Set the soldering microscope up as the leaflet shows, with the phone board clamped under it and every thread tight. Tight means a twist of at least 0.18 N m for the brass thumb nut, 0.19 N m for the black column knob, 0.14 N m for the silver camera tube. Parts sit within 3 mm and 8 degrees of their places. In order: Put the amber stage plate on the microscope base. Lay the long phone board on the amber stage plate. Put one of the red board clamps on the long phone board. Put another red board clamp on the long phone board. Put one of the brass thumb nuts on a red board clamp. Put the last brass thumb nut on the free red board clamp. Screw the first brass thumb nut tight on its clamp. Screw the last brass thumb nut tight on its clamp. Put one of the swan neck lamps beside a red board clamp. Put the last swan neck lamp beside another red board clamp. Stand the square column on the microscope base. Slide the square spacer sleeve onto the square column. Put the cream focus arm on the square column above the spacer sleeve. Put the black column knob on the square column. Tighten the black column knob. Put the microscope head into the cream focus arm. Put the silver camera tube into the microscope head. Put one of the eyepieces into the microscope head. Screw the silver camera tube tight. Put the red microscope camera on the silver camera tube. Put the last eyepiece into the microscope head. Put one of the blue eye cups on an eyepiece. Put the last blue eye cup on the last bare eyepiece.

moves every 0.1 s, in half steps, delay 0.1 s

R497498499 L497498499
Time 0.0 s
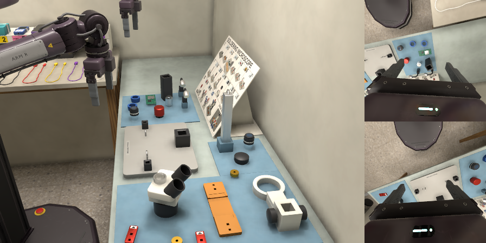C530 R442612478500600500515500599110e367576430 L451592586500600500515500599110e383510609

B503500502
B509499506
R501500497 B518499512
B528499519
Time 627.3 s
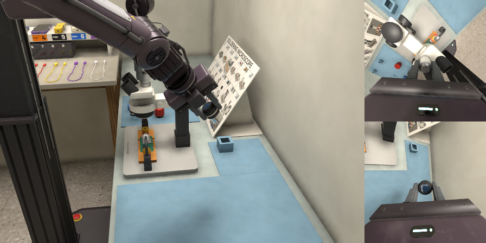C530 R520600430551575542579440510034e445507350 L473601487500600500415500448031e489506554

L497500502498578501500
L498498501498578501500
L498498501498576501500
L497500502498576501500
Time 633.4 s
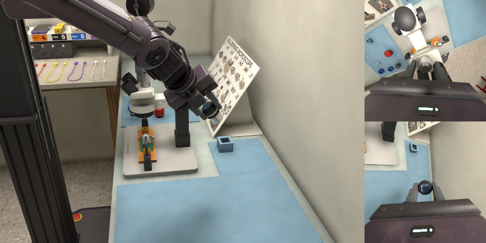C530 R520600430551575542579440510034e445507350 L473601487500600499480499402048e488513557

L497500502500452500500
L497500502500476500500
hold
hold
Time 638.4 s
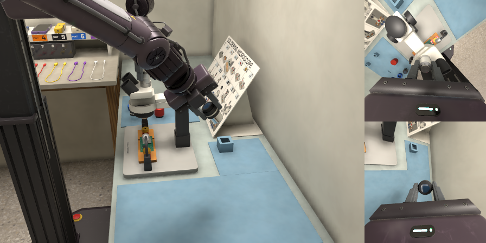C530 R521600430551575542579440510034e445507350 L473601487500600500428500431031e489511555

L497498502498576501500
L496500501498576501500
L496500501498578501500
L497498502498578501500
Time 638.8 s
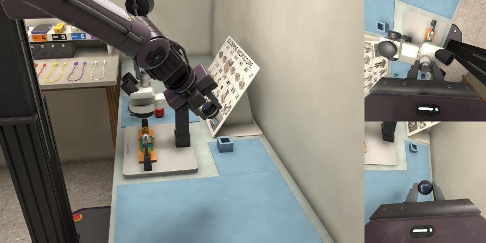C530 R521600430551575542579440510034e445507350 L473601487500600500400500491031e489507554

L497498502498578501500
L497498502500578500500
L497498502500576500500
L497498502500576500500
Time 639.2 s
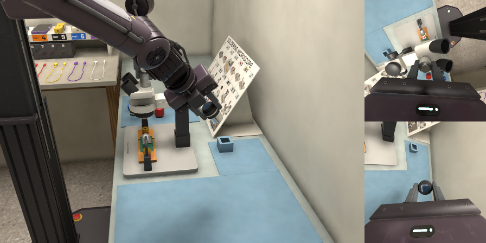C530 R521600430551575542579440510034e445507350 L473601487500600500409500541031e490504553

L497498502500578500500
L498498501500578500500
L498498501500576500500
L498498501500576500500
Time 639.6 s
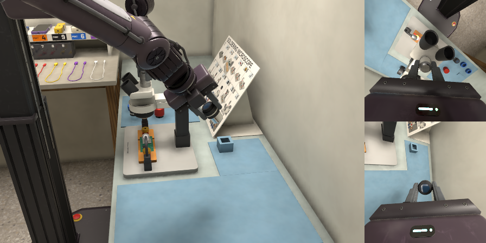C530 R520600430551575542579440510034e445507350 L473601487500600501455499589031e490500551

L497498502500578500500
L497498502500578500500
L498498501500562500500
L498498501500530500500
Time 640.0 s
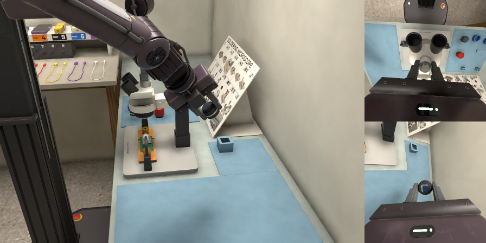C530 R521600429551575542579440510034e445507350 L473601487500600501501499600031e490496548

hold
hold
L498500501500500500517
hold
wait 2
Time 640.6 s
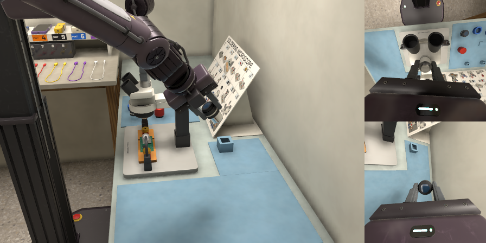C530 R520600430551575542579440510034e445507350 L473601487500600501504499600037e490495548

hold
L497498502
hold
hold
hold
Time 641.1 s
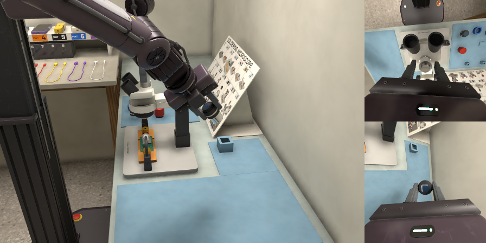C530 R520600430551575542579440510034e445507350 L473601487500600501504499600048e490495548

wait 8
L497500502500488500500
L497500502500464500500
L498498501500446500500
L499498503500440500500
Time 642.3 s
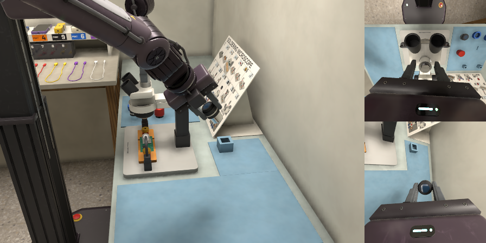C530 R520600430551575542579440510034e445507350 L473601487500600501480499598048e490497549

L498500504500440500500
L497500502500440500500
L497498502499442498500
L496498501499442498500
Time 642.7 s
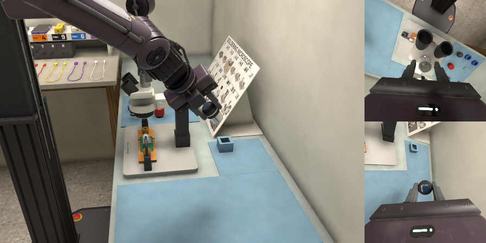C530 R521600430551575542579440510034e445507350 L473601487499600501438499579048e490501551

L497500502500440500500
L498500501500440500500
L497500499500440500500
L497498502500440500500
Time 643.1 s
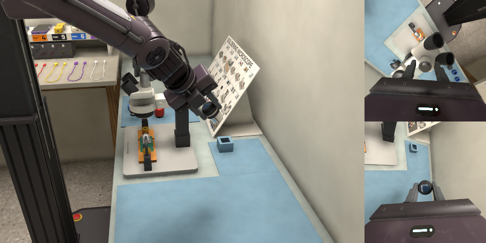C530 R520600430551575542579440510034e445507350 L473601487499600500412499548048e490504553

L497498502500440500500
L498500501500440500500
L498500501500442500500
L497498502500442500500
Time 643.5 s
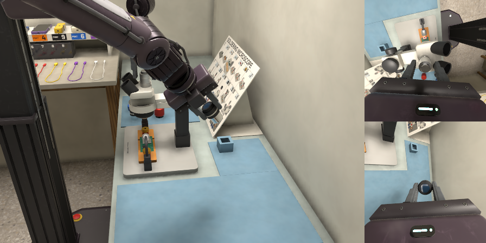C530 R520600430551575542579440510034e445507350 L473601487498600500400498503048e489508554

L498498501500440500500
L498500501500440500500
L497500502499440498500
L497498502499440498500
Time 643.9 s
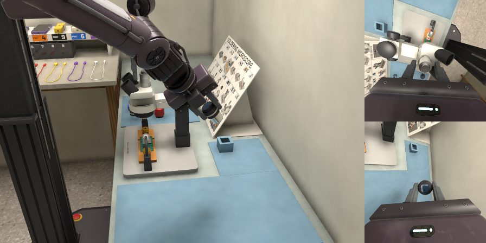C530 R520600430551575542579440510034e445507350 L473601487498600499409498458048e489511556

L497498502500440500500
L497500502500440500500
L498500501500442500500
L498500501500442500500
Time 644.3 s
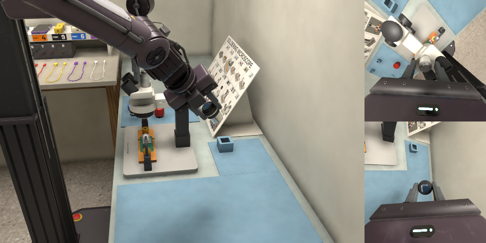C530 R520600430551575542579440510034e445507350 L473601487499600498442498418048e488514557

L498500501500440500500
L498498501500440500500
L498498501500440500500
L497500502500452500500
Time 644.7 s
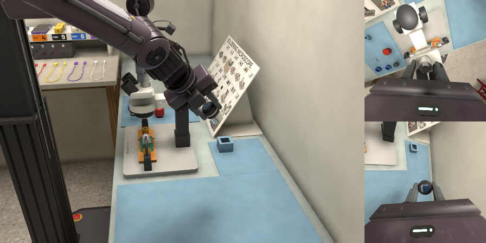C530 R521600430551575542579440510034e445507350 L473601487500600498480498402048e487517558

L497500502500476500500
hold
hold
hold
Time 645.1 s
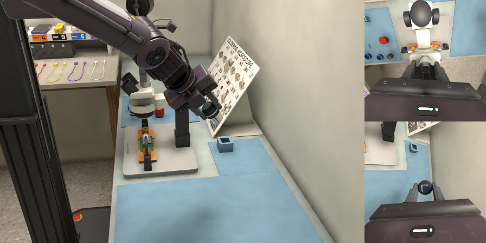C530 R520600430551575542579440510034e445507350 L473601487500600498496498400048e487517558

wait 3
L498498501500500500493
hold
hold
L497500502499500498504
hold
L497500502500500500493
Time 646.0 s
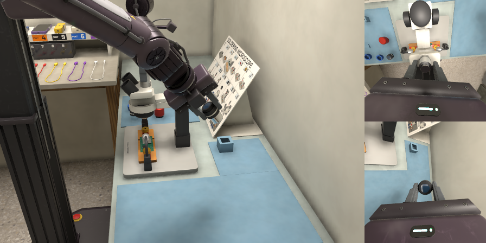C530 R521600430551575542579440510034e445507350 L473601487500600498496498400041e487517558

hold
L498498501
L498498501500500500504
hold
L497500502500500500493
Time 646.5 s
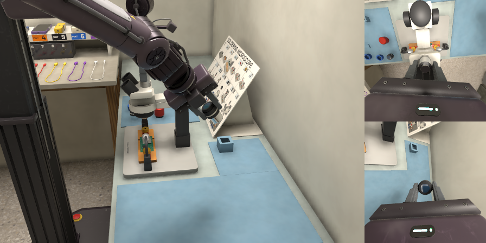C530 R521600430551575542579440510034e445507350 L473601487500600498496498400034e487517558

hold
hold
L498498501
hold
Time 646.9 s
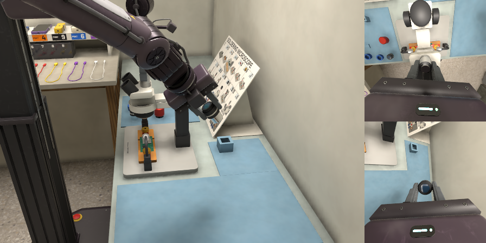C530 R520600430551575542579440510034e445507350 L473601487499600498496498400031e487517558

L498498501500500500493
L498498501500500500504
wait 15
L498498501499514498500
L497498502499546498500
L497498502499570498500
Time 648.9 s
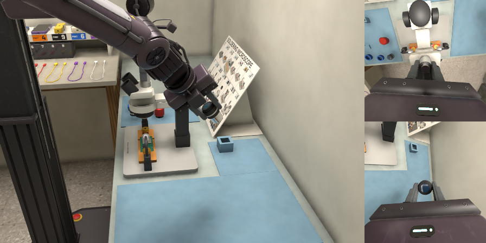C530 R520600430551575542579440510034e445507350 L473601487500600498486498401031e487517557

L498498501500576500500
L498498501498578501500
L497498502497578499500
L497498502497576499500
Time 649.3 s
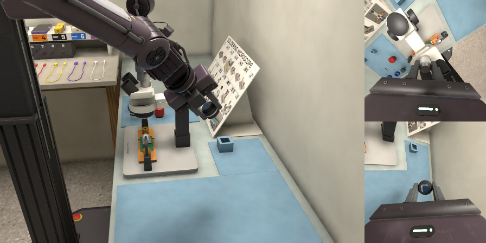C530 R520600430551575542579440510034e445507350 L473601487499600499433499425031e488513557

L497498502498576501500
L497498502498578501500
L498498501498578501500
L498498501498578501500
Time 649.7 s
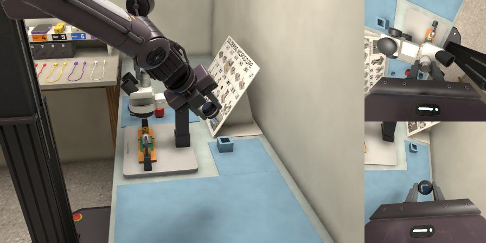C530 R520600430551575542579440510034e445507350 L473601487499600500401499483031e489510555

L498498501498576501500
L497498502500576500500
L497498502500578500500
L498498501500578500500
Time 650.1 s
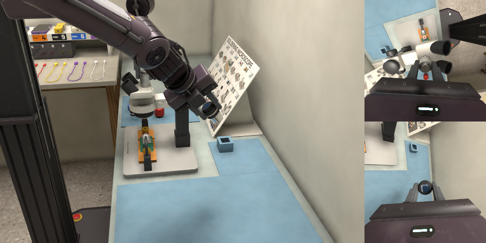C530 R521600430551575542579440510034e445507350 L473601487499600500406499534031e489507554

L498498501500578500500
L499498503500578500500
L499498503500576500500
L497498502500576500500
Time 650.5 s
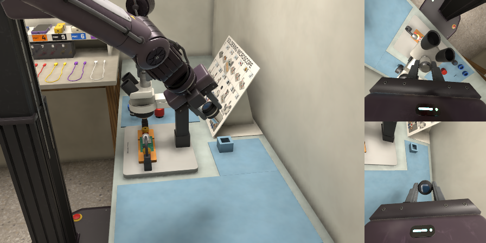C530 R520600430551575542579440510034e445507350 L473601487499600501448499585031e490503552

L497498502500578500500
L498498501500578500500
L498498504500564500500
L497498502500486500500
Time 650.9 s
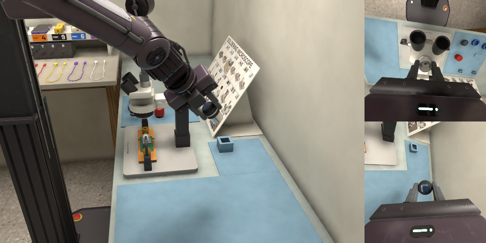C530 R521600429551575542579440510034e445507350 L474601487500600501496499600031e490499551

hold
hold
hold
hold
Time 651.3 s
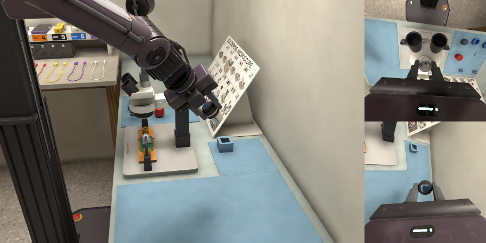C530 R520600430551575542579440510034e445507350 L473601487500600501484499599031e490500551

L498498501500500500517
hold
hold
hold
L497500502
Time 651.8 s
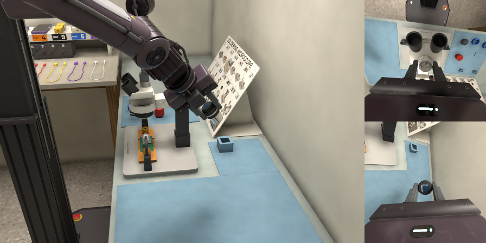C530 R520600429551575542579440510034e445507350 L473601487500600501484499599048e490500551

L497500502
hold
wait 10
L497500502500486500500
L497500502500462500500
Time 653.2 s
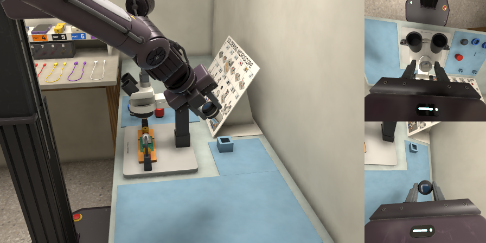C530 R520600430551575542579440510034e445507350 L473601487500600501480499598048e490501551

L498498501500446500500
L498498501500440500500
L497500502500440500500
L497500502500440500500
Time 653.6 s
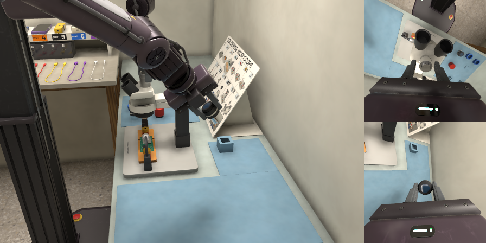C530 R521600430551575542579440510034e445507350 L473601487499600501444499583048e490504553

L497498502499440498500
L498498501499440498500
L498498501500440500500
L497500502500454500500
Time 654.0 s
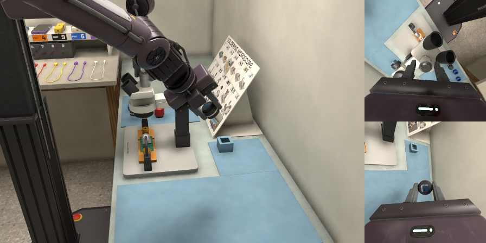C530 R520600430551575542579440510034e445507350 L473601487499600500413499549048e489507554

L496500501500480500500
hold
hold
hold
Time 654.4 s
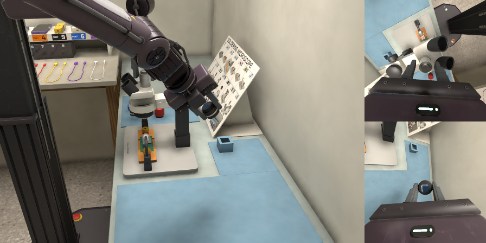C530 R520600430551575542579440510034e445507350 L473601487499600500407499536048e489508554

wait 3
L499498503500500500493
hold
L498500501
L497500502500500500493
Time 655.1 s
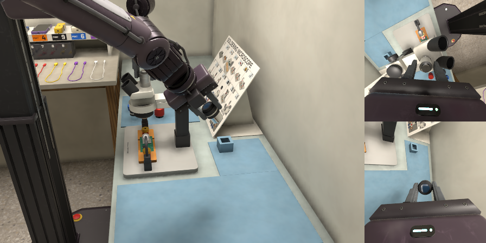C530 R520600430551575542579440510034e445507350 L473601487499600500407499536036e489508554

hold
L497498502500500500493
hold
L498500501499500498493
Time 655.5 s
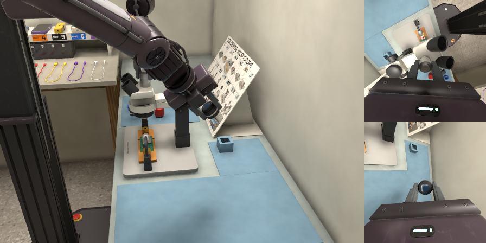C530 R520600430551575542579440510034e445507350 L473601487499600500407499536031e489508554

hold
hold
hold
hold
L498498501
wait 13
L498498501500504500500
L498498501500514500500
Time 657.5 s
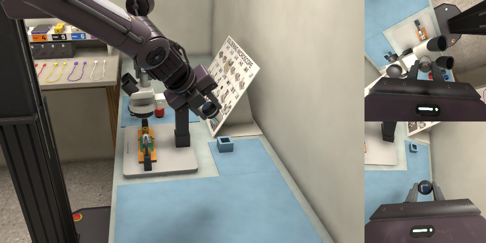C530 R520600430551575542579440510034e445507350 L473601487499600500407499536031e489508554

L497498502500520500500
L497498502500522500500
L497498502500522500500
L497498502500520500500
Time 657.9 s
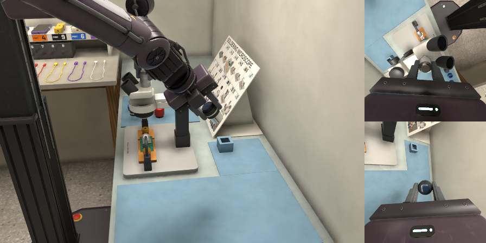C530 R520600429551575542579440510034e445507350 L473601487500600500414500551031e489507554

L497500502501518502500
L499498503500494500500
hold
L497498502
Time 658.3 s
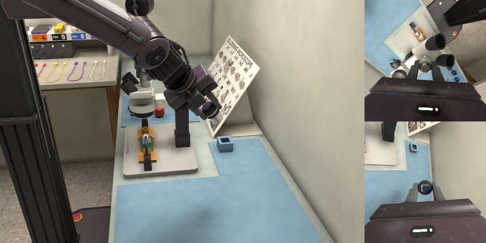C530 R520600430551575542579440510034e445507350 L473601487500600500415500552031e489507554

hold
hold
L497498502500498500517
hold
L497498502500500500500
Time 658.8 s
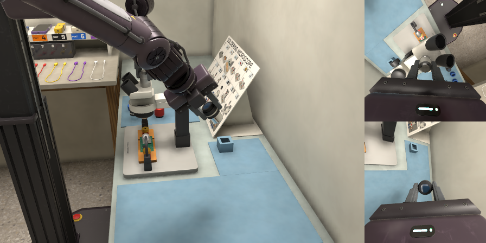C530 R521600430551575542579440510034e445507350 L473601487500600500414500551031e489507554

hold
hold
L498500501
hold
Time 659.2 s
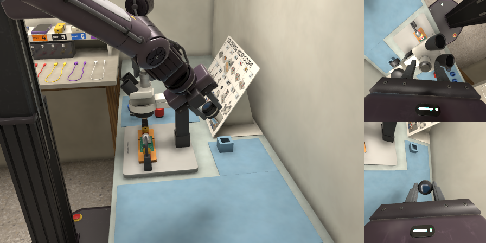C530 R520600430551575542579440510034e445507350 L473601487500600500414500551048e489507554

hold
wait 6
L498488501500500500506e502486499
L498476501e502470496
L499464503e501454497
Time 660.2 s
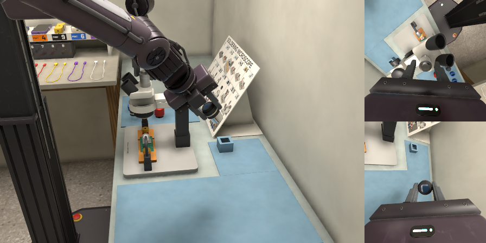C530 R521600430551575542579440510034e445507350 L473599487500600500414500551048e490504553

Re506498501 L499458506500498500510e497442499
L499464517500492500500e492444510
L498474530500484500500e487454523
L501490545500474500500
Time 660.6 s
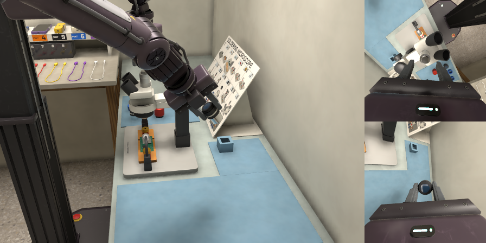C530 R520600429551575542579440510034e444507350 L474591491500600500411500546058e488492556

L501506555500466500500
L501514559500464500500
L504514560500466500500
L503512558500466500500e473504557
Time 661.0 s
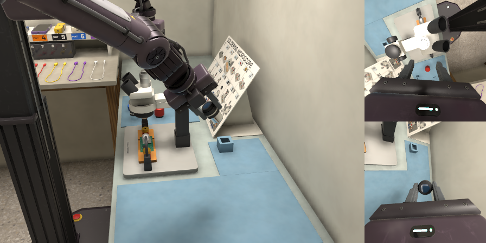C530 R521600430551575542579440510034e444507350 L475594505499600500402499517058e483493569

L500512558500464500500
L502512557499466498500
L502512557500466500500e459520561
Re506498501 L501510559500466500500
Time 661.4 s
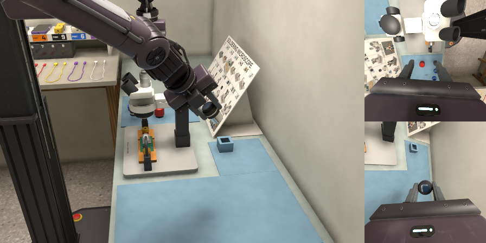C530 R520601430551575542579440510034e444507350 L476597517499600500400499490058e475496582

L500512558500466500500
L502524554502464499500
L501540552502464499500
L502558549500466500500
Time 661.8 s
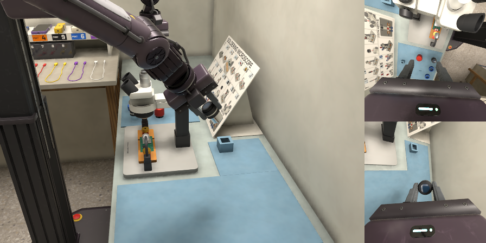C530 R520600430551575542579440510034e445507350 L476602528500600500406500467058e466499592

L501576548500466500500
L503586544500466500500
L503590541499466498500e474554515
L501588540499464498500e465564516
